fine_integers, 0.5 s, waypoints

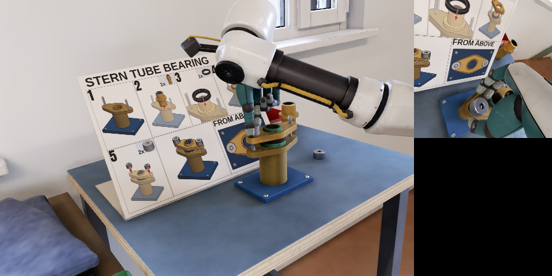R 413 -338 148, 0 0 -100, 0 -100 0, 40, tips 15 19 124, 23 74 125, 6 74 125, -10 40 66, -21 40 59. Base. Camera 340 350 383, 22 -91 -34, -98 -20 -9
41269,-33789,14844,-31385,31,-24,3971,1536,1949,12431,2350,7435,12535,616,7405,12535,-996,3982,6585,-2109,3956,5896,0,0,0

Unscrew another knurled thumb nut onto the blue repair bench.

41295,-33779,14817,-31357,32,-19,2936,1536,2449,12431,2350,6935,12535,616,6905,12534,-1002,4021,6506,-2083,3931,5750,-13,3,6
